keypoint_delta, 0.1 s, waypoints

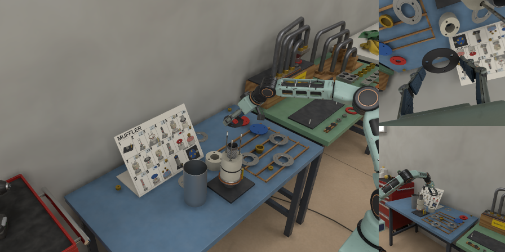R 203 862 1320, -40 81 43, -73 0 -68, 92. Base. Camera 1144, 0 57 82, 100 0 0

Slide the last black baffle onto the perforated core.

R488433430503507488511506496 B500500500
